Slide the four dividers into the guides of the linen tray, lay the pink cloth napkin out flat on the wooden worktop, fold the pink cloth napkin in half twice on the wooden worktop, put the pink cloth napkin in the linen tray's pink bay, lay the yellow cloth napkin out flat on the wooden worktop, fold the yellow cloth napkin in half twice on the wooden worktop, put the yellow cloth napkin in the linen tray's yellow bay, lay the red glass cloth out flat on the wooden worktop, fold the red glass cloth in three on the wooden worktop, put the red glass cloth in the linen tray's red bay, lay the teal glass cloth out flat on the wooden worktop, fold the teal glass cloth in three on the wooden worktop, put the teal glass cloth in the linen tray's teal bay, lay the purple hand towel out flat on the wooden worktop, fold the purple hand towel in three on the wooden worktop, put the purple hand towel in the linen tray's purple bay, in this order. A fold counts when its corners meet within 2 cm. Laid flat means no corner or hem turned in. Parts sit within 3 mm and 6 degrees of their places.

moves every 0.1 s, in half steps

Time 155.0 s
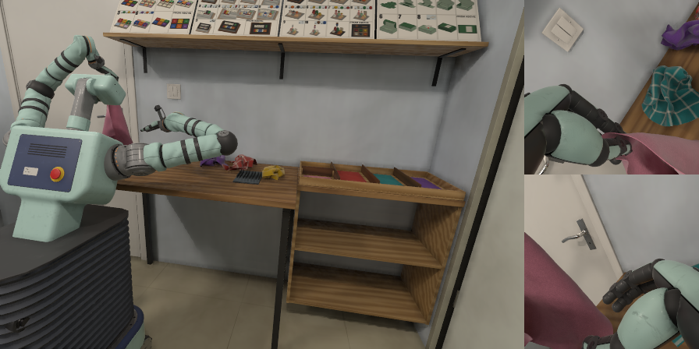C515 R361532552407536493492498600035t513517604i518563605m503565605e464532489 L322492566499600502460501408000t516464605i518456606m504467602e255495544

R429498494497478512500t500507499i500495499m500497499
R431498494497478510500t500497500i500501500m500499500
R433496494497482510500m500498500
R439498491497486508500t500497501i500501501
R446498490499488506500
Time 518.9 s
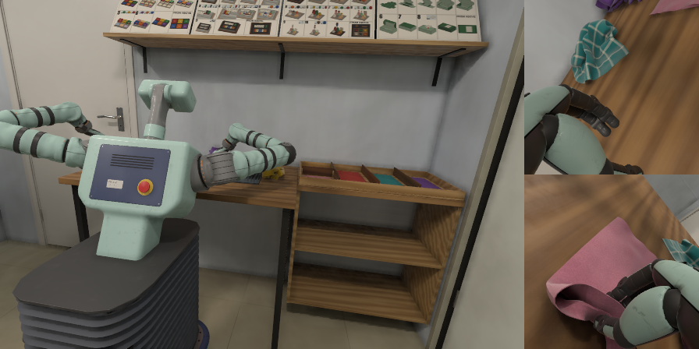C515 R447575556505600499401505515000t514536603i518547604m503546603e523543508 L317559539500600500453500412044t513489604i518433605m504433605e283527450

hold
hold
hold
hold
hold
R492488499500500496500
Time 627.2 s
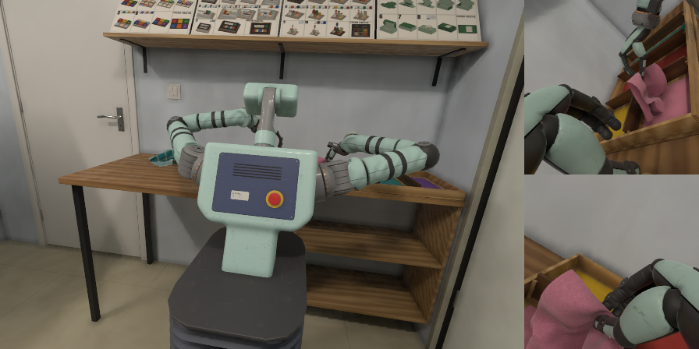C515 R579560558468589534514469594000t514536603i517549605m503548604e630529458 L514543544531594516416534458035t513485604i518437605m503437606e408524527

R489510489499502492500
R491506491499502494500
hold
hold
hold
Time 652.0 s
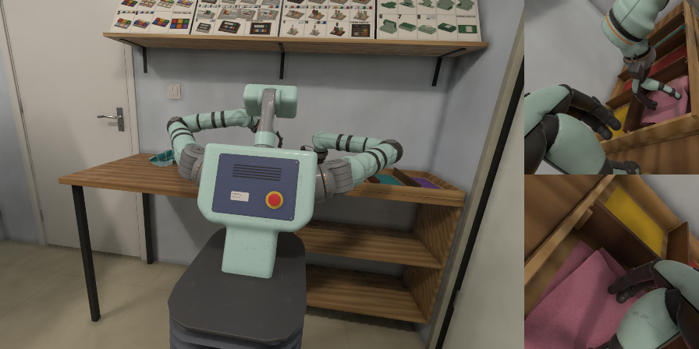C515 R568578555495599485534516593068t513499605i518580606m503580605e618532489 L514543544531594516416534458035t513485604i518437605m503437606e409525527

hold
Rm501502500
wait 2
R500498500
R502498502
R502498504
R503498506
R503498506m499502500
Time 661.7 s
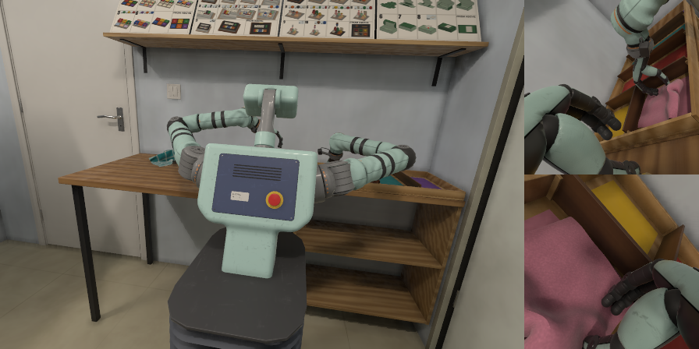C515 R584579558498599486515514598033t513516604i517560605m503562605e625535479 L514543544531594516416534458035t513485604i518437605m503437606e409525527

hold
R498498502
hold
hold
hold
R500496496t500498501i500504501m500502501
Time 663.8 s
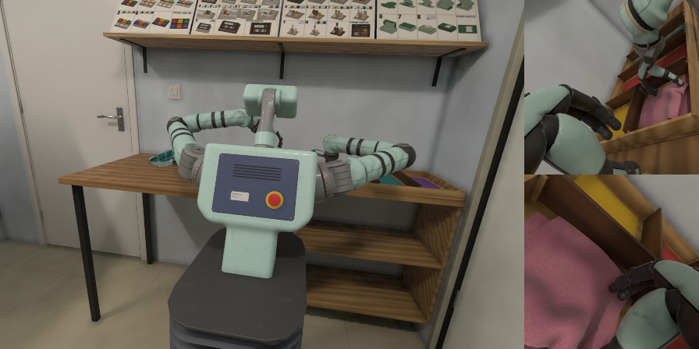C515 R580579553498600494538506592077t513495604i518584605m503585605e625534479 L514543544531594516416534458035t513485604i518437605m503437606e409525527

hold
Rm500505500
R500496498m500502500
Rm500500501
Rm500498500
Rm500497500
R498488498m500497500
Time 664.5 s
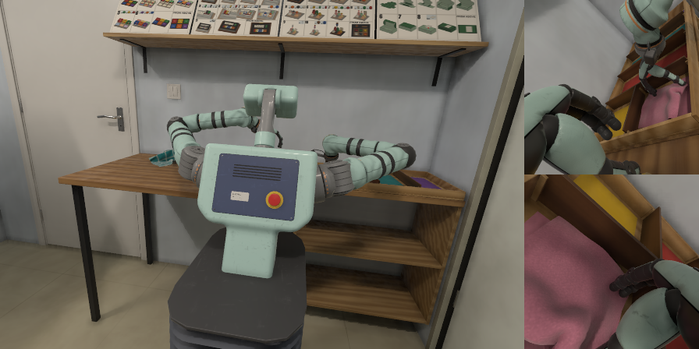C515 R580579553498600494538506592081t513493604i518585605m503589605e625534479 L514543544531594516416534458035t513485604i518437605m503437606e409525527

R498480496m500497501
R498472496
R500468498m500498500
R498466498
R496464498m500499500
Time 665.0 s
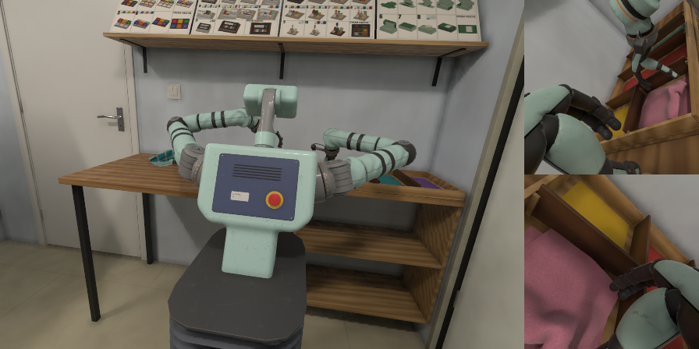C515 R580571553498600494538506592080t513493604i518585605m504585605e624531479 L514543544531594516416534458035t513485604i518437605m503437606e409525527

R496464498
R496466498
R496470498
R496476498
R498484498
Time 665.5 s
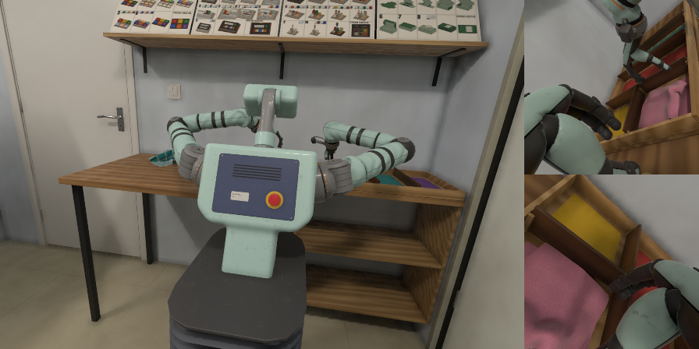C515 R579564553498600494538506592079t513493604i518585605m504585605e623529480 L514543544531594516416534458035t513485604i518437605m503437606e409525527

hold
hold
hold
R492502503t500503501i500498501
R485506510t500508502i499495501m500498500
R482510514500498500500t500504500i500497500
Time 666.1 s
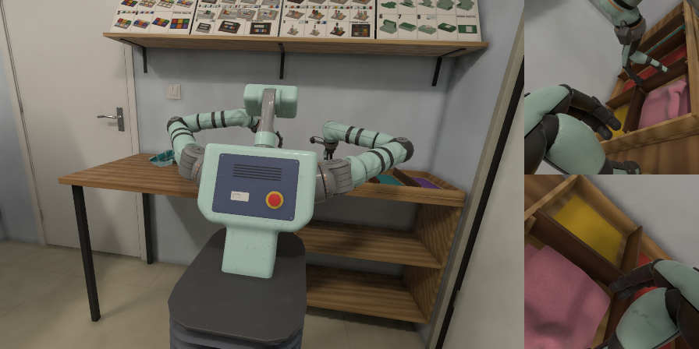C515 R578565554498600494538506592075t513496605i518583606m504585605e622529481 L514543544531594516416534458035t513485604i518437605m503437606e409525527

R478514515498496500500t500506500i500494500m500493500
R478516515t500508499i500492499m500489500
R478516515500496500500t500502500i500498500m500498500
R479520513i500500499m500499500
R483522510500496502500t500503500i500496500m500495500
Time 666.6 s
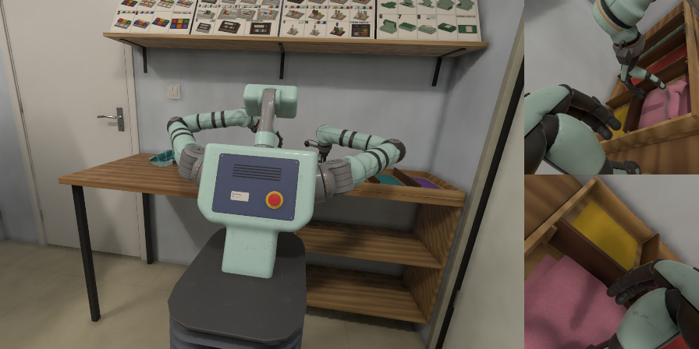C515 R572570559498600493535507593062t513502605i518576605m504578605e619532488 L514543544531594516416534458035t513485604i518437605m503437606e409525527

R487524508500496502500t500510500i500495500m500489500
R488524503502496500500i500494501m500489500
R490522501502496500500t500503500i500495500m500495500
R494516501500496500500t500502500i500496500m500497500
R498508500t500503500i500496500
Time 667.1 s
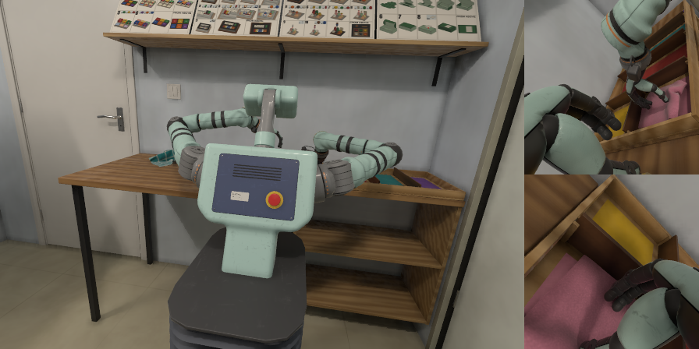C515 R569577560498600493532507595044t513510605i518568605m504567605e618535490 L514543544531594516416534458035t513485604i518437605m503437606e409525527

Ri500498500m500498500
Rt500501500i500498500m500499500
Rt500501500
hold
R498498498
hold
R500500498
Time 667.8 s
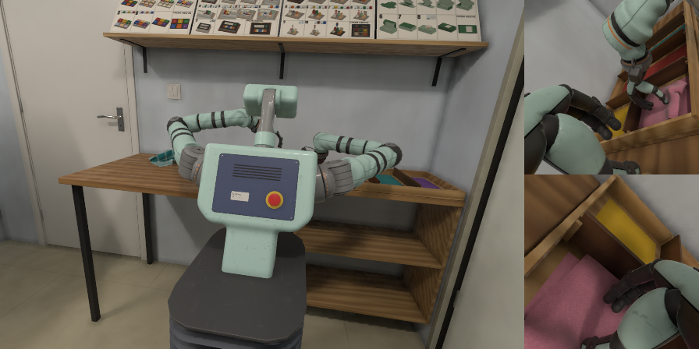C515 R569578561498600493531507595039t513513605i518566606m504565605e618535490 L514543544531594516416534458035t513485604i518437605m503437606e409525527

R500500498
R498500498
R498500498
R500500498
R500500498
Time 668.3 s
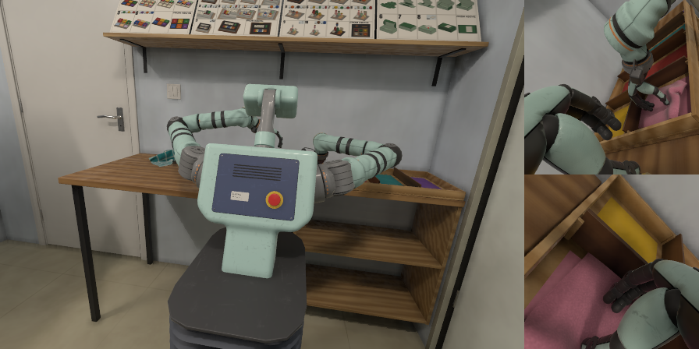C515 R569579561498600493531507595039t513513605i518566605m504565605e618536490 L514543544531594516416534458035t513485604i518437605m503437606e409525527

R500500498m500501500
R500502498
R500496498
hold
hold
hold
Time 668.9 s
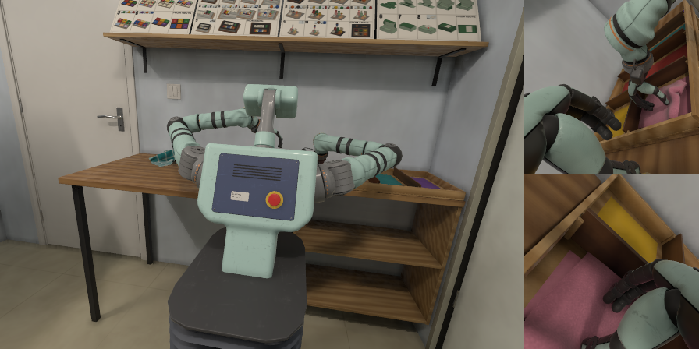C515 R569579561498600493531507595039t513513605i518565605m504565605e618536490 L514543544531594516416534458035t513485604i518437605m503437606e409525527

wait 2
R498498496t499498500i500502500m499502500
R497498494502500500500m499503500
R499498494t500495500i500504500m500506500
R499500492502500500500i500505500m500506500
R497500492t500496500i500505500m500506500
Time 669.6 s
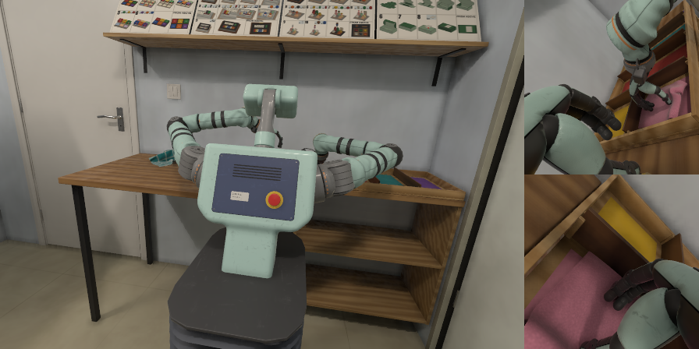C515 R569579560498600494531506595047t513510605i518569605m503569605e619536489 L514543544531594516416535458035t513485604i518437605m503437606e409525527

R497498492502500500500t500495500i500507500m500508500
R497498492502500498500t500493499i500507499m500508500
R497500490502500498500t500490499i500508499m500509500
R497500490502500500500t500489499i500505500m500508500
R497498490t500487499m500509500
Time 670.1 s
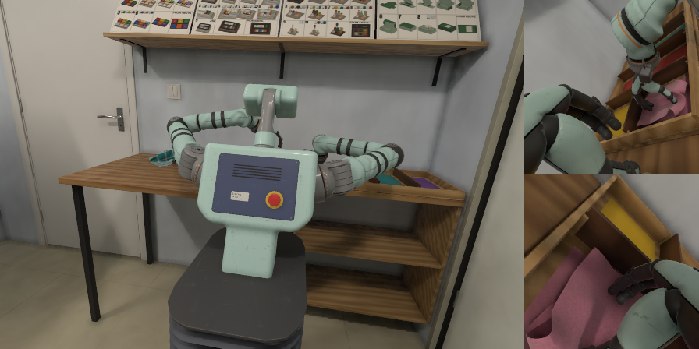C515 R569579558499600497532504595065t513502604i518579605m503579605e620536489 L514543544531594516416534458035t513485604i518437605m503437606e409525527

R497498492502500500500t500494500
R497498492t500497500i500503500m500508499
R497498492t500498500i500504500m500507499
R499498494
R499498494m501503500
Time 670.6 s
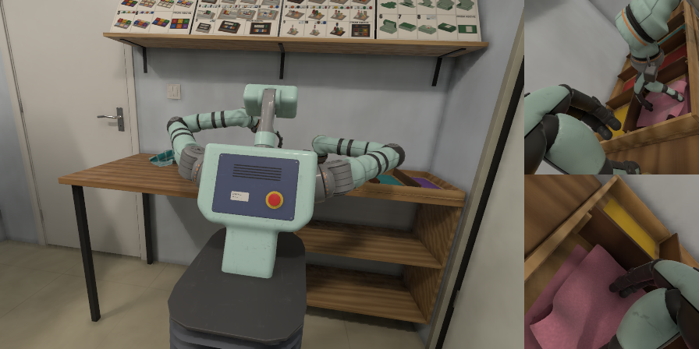C515 R568579557499600498532503595079t512494604i518583605m503588604e620536488 L514543544531594516416534458035t513485604i518437605m503437606e409525527

Rt500500501m501501501
Rm500499501
Rm500498501
Rm500497501
R500494498t500502501i500498501m500499501
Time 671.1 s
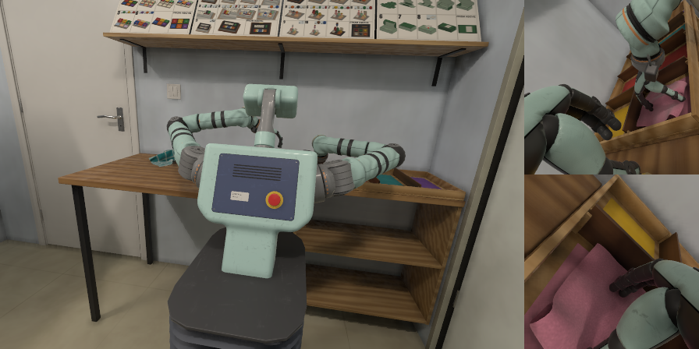C515 R568579556499600498532502595080t512494605i518584605m504589605e620536488 L514543544531594516416534458035t513485604i518437605m503437606e409525527

R498484500t500507502i500495501m500496501
R496474500t500513502i500491501m500495500
R494462499t501519502i500488501m500493500
R494456497502500500500t500511501i500494501m500496501
R492454497t500490498i500505499m500498500
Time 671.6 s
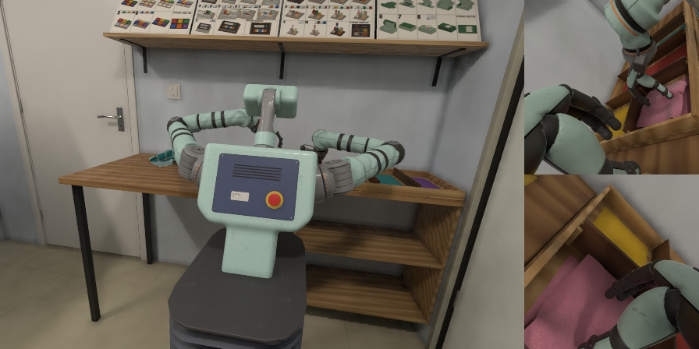C515 R567572556499600498531502595054t513511607i518572607m504582606e619533488 L514543544531594516416534458035t513485604i518437605m503437606e409525527

R490452497502500498500t500487498i500506499
R490452497t500496499i500500499m500498499
R489456495502500500500t500498499i500499499m500496500
R490462497t500500499m500495500
R494470497502500500500t500499499
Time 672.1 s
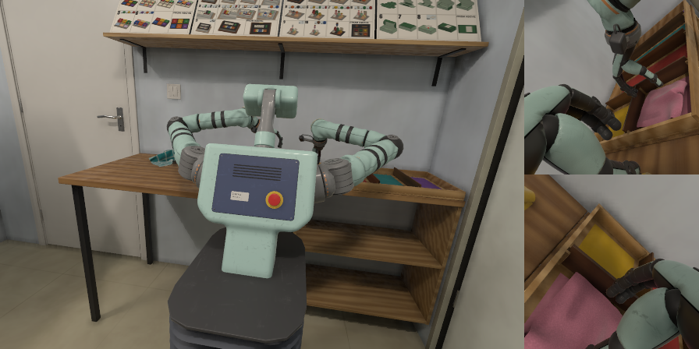C515 R565561556500600499532501595063t513501605i518576605m504578605e617527489 L514543544531594516416534458035t513485604i518437605m503437606e409525527

R496482498t500498500i500499500m499500500
Rt500505500i500496500m500498500
Rt500502500i500501500m500499500
Rt500504500i500498500m500498500
Rt500499500i500502500m500501500 B500501500
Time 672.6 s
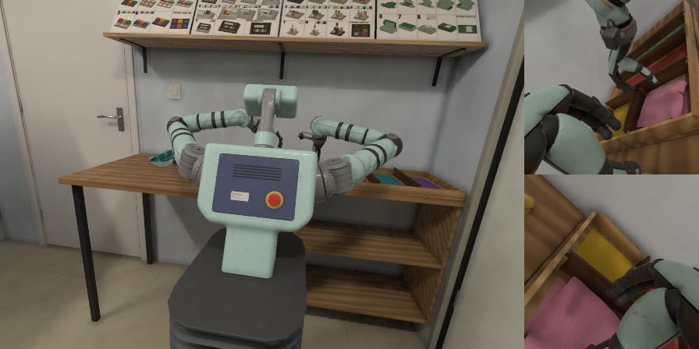C515 R564559556500600500532500595059t513503605i518575605m504576605e617527489 L514543544531594516416534458035t513485604i518437605m503437606e409525527

Rm500501500 B500509500
B501522499
B502535499
B502546499
B502554499
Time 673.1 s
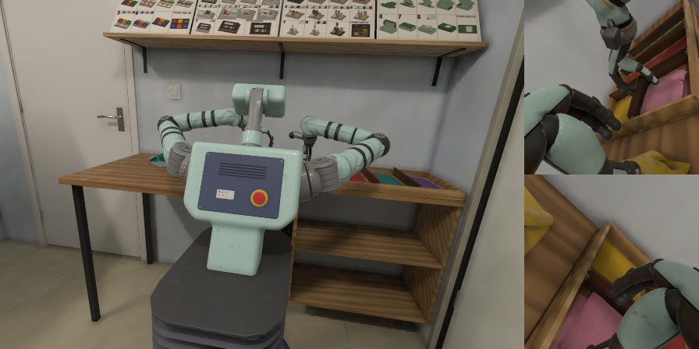C515 R551559559500600500532500595061t513503605i518576605m503576605e602527492 L501543547531594516416534458035t513485604i518437605m503437606e394525529

B502558499
B502559499
B502555499
B502548499
B501538500
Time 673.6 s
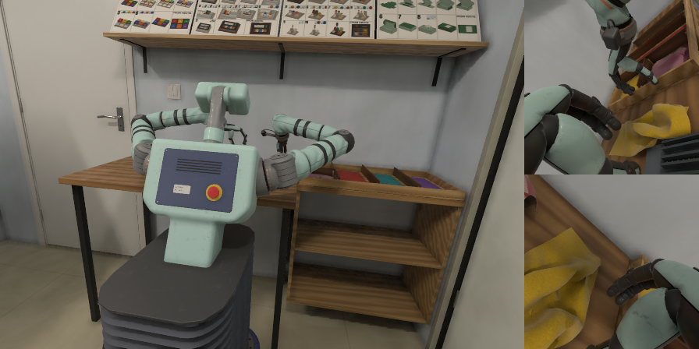C515 R521559564500600500532500595061t513503605i518576605m503576605e573527497 L470543553531594515416535458035t513485604i518437605m503437606e366525536

B501526500
B500512500
hold
hold
hold
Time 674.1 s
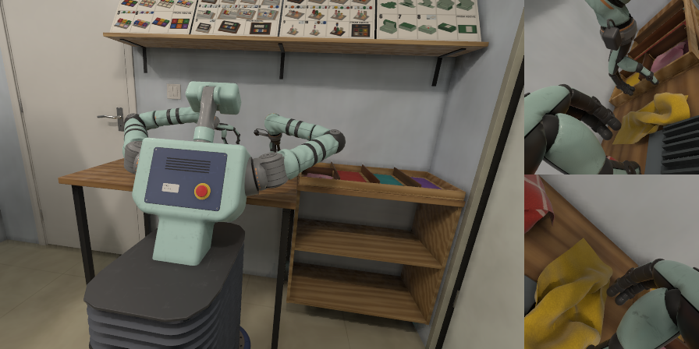C515 R515559565500600500532500595061t513503605i518576605m503576605e567527497 L465543553531594516416534458035t513485604i518437605m503437606e359525537

hold
R496496515500494500500i500499500m500498500 L492496499498498500500
R500496530500486500500i500498500m500499500 L492494497498496504500
R503498542500480500500t500507500i500494500m500497500 L491492495497494506500
R504498550502476500500t500502500i500496500m500496500 L489490495497490506500
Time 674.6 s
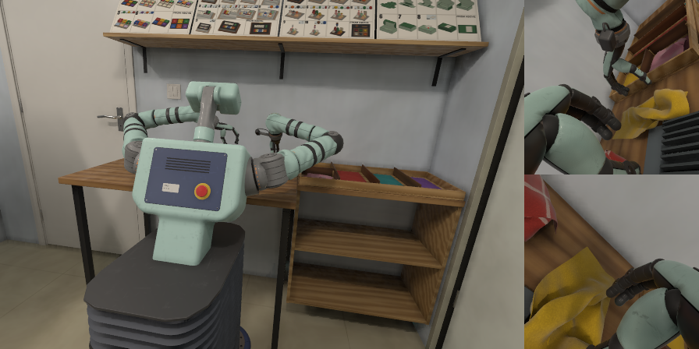C515 R515559571500600499523501597058t513504605i518573605m504575605e565529500 L463542553528595515416532455035t513485604i518437605m503437606e358523536

R503500556502472500500t500507499i500495500m500495500 L485488496497490506500
R501498558502470500500t500504499i500495500m500495500 L483488494495490509500
R499498559502472500500t500507500i500495500m500495500 L483488496495490509500
R501498558502472500500t500504500i500495500m500495500 L483488496495490509500
R501498560502472500500t500504500i500495500m500495500 L485488496495490509500
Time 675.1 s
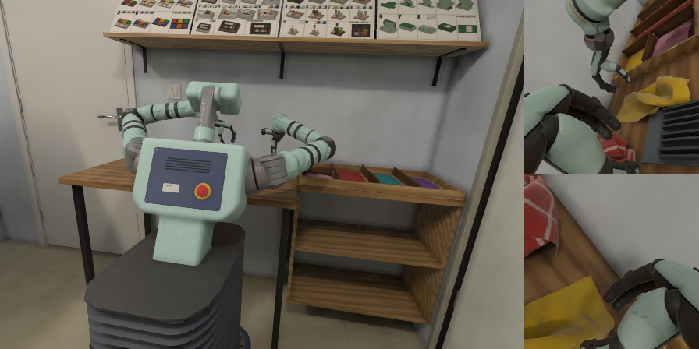C515 R515559588500600499496501600042t513512605i518566605m504567605e561535508 L459540553519597513419523446035t513485604i518437605m503437606e358518534

R499504561502472500500t500504500i500495500m500495500 L485488494495492509500
R493512561502472500500t500504500i500495500m500495500 L485490494495492509500
R489520560504472500500t500504500i500497500m500496500 L487490493495490509500
R489530558504472500500t500501500m500499500 L489490495495488507500
R488534554502474500500t500507499i500495499m500497499 L489492495495490507500
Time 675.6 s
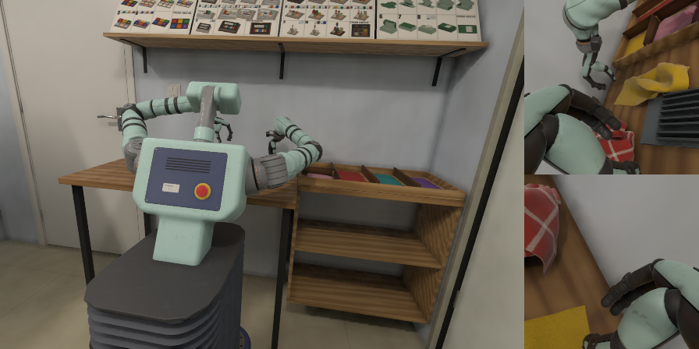C515 R514564605500600500470500595031t513517605i518560605m504561605e549542518 L455538552511599509423514438035t513485604i518437605m503437606e359514532

R487532546502478500500t500502500i500499500m500499500 L492492497495492507500
R486524536502484500500t500508498i500495499m500496499 L494492497497494504500
R492512519t500499500i500502500m500500501 L496496497498496502500
Rm500501500
R500496496502500500500
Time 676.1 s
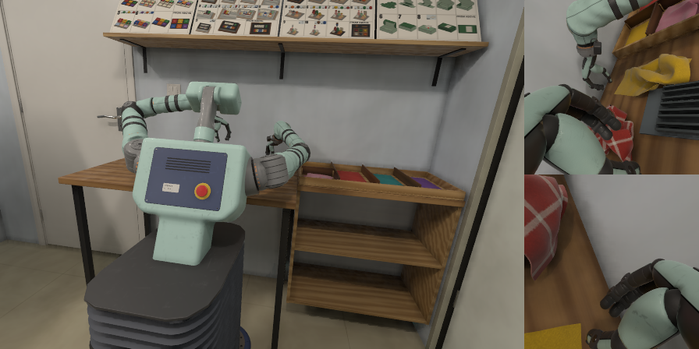C515 R511570614500600500459500591025t513521604i518558605m504559605e540544524 L453538552507600507426510433035t513485604i518437605m503437606e360512531

L502496498
hold
hold
R500498496
hold
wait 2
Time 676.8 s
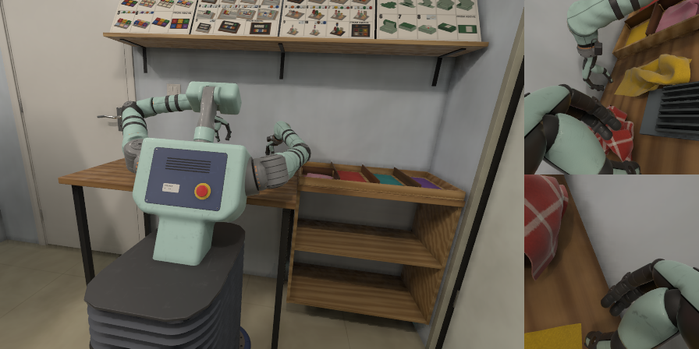C515 R512571614500600500458500591027t513520604i518559605m504560605e540545524 L453538552507600507426510433035t513485604i518437605m503437606e360512531

R502504496
R501512494
R501518494500502500500
R502524496
R502528496500502500500
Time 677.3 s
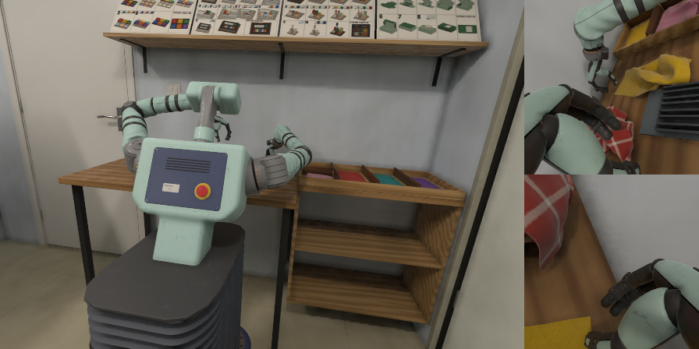C515 R512576613500600500459500591028t513520604i518559605m504560605e542547523 L453538552507600507426510433035t513485604i518437605m503437606e360512531

R499528494500504500500
R499522494
R501516494
hold
hold
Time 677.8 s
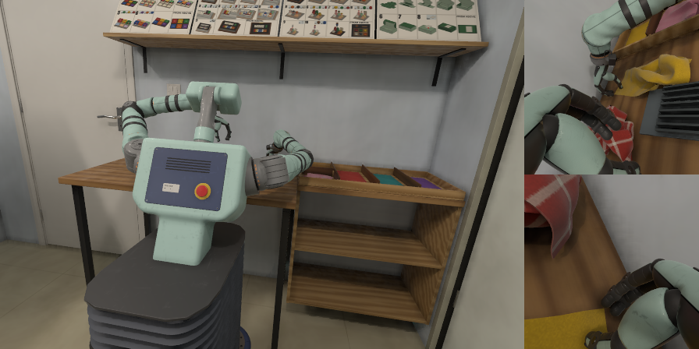C515 R512581613500600500461500592028t513520604i518559605m504560605e543551522 L453538552507600507426510433035t513485604i518437605m503437606e360512531

hold
R498498498
hold
R500500496
R500502496
hold
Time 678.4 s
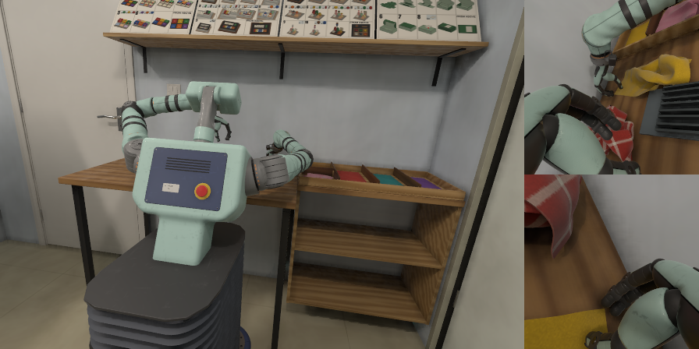C515 R512581613500600500461500592027t513520604i518559605m504560605e543551522 L453537552507600507426510433035t513485604i518437605m503437606e360512531

hold
Rt500499501
hold
Rt500498501
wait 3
R500500498498500498500t501498500
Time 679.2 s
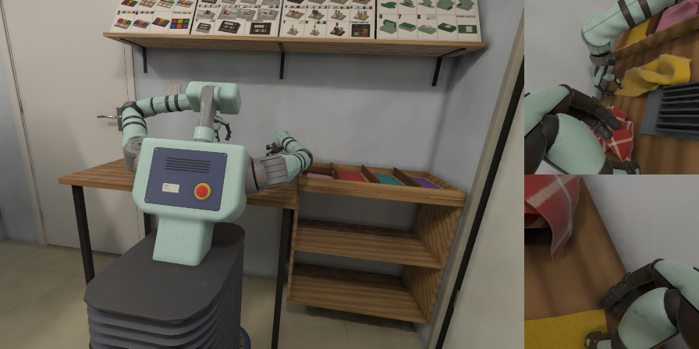C515 R512581613500600499461501592027t512520605i518559605m504560605e543551522 L453538552507600507426510433035t513485604i518437605m503437606e360512531

R500500498496500498500
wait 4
Ri500501501
hold
hold
Rt500502500i500499500
Rt500509499i500495499m500498500
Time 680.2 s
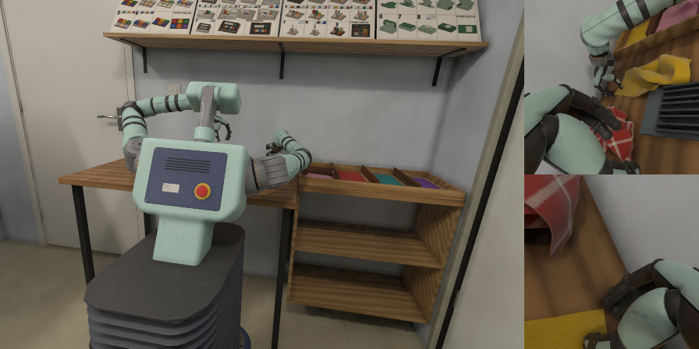C515 R512581613501600498461502592029t513518605i518559606m504560605e542550523 L453537552507600507426510433035t513485604i518437605m503437606e360512531

Rt501518496i500489497m500495499
Rt502525491i499483494m500491497
R501500494t499495501i500503501m500499501
hold
R501496494t499487504i501507503m500502502
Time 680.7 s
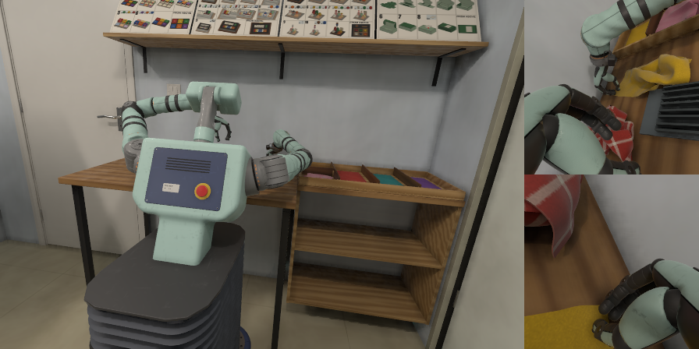C515 R512582612501600498461502592013t513528603i517552604m504555605e542550523 L453537552507600507426510433035t513485604i518437605m503437606e360512531

R501500494i501504501
Ri500502501
R499502494i500502501
hold
hold
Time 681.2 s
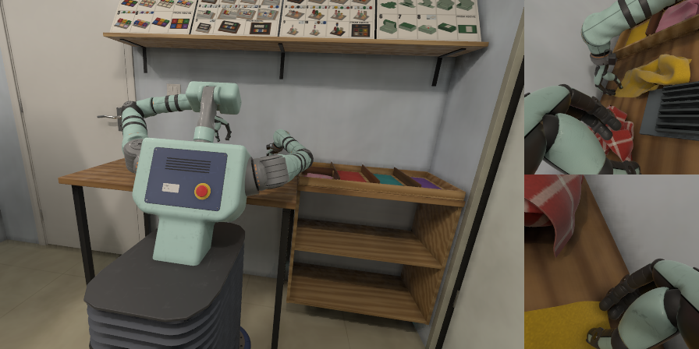C515 R513581612501600498461502592020t513523604i518556606m504556605e543550522 L453538552507600507426510433035t513485604i518437605m503437606e360512531

R500504496
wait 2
R500504496502500500500
R502502496504500502500
R502502496504500502500
hold
